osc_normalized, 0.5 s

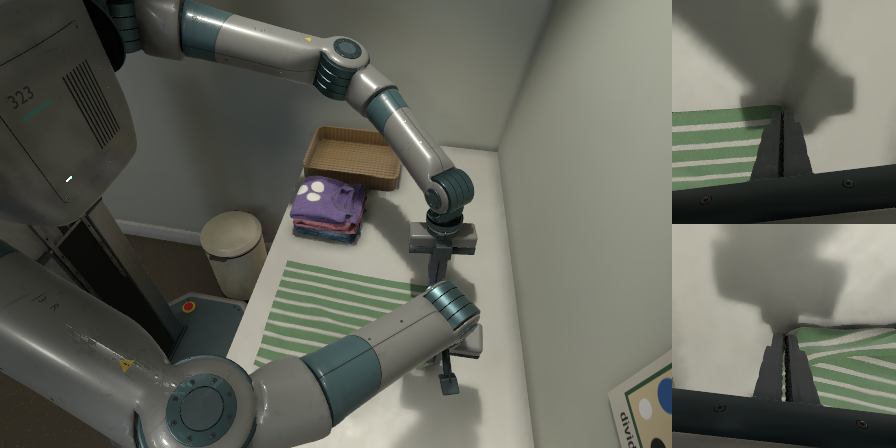R 742 -79 37, 9 20 -98, -100 1 -9, 5. L 742 97 32, 8 -10 -99, 99 9 7, 2. Base. Camera 623 -424 772, -14 66 -74, 98 19 -1

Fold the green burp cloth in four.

[-0.001, -0.049, 0.010, 0.000, 0.000, 0.000, 0.90, 0.000, 0.000, 0.000, 0.000, 0.000, 0.000, 1.00, 0.000, 0.000, 0.000]
